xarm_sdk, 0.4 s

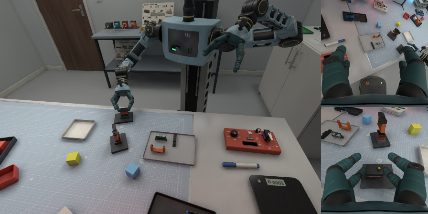R 555 -104 78, 66 57 -49, 67 -74 3, 54, tips 19 -35 131, 19 35 131, -19 26 131, -19 -25 131. L 358 301 346, 72 -21 -66, 2 -95 32, 112, tips 19 66 131, 19 -66 131, -19 -66 131, -19 66 131. Base. Camera 978 471 616, -62 -48 -63, -57 82 -6
right.set_servo_cartesian([554.9, -103.7, 77.6, 176.1, -60.7, 45.3])
right.set_gripper_position(409)
right.move_thumb(18.6, -34.8, 131.1)
right.move_index(18.6, 35.2, 130.9)
right.move_middle(-18.6, 25.6, 131.3)
right.move_ring(-18.6, -25.5, 131.3)
left.set_servo_cartesian([357.9, 301.4, 346.3, 154.1, -42.8, 19.5])
left.set_gripper_position(850)
left.move_thumb(18.6, 66.1, 131.0)
left.move_index(18.6, -66.2, 131.0)
left.move_middle(-18.6, -66.2, 131.0)
left.move_ring(-18.6, 66.2, 131.0)
base.move(0.0, 0.0, 0.0)

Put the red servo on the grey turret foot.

right.set_servo_cartesian([555.3, -103.5, 71.3, 176.1, -60.7, 45.2])
right.set_gripper_position(411)
right.move_thumb(18.6, -34.9, 131.1)
right.move_index(18.6, 35.3, 130.4)
right.move_middle(-18.6, 10.3, 127.1)
right.move_ring(-18.6, -10.2, 127.0)
left.set_servo_cartesian([357.8, 301.5, 346.3, 154.1, -42.9, 19.5])
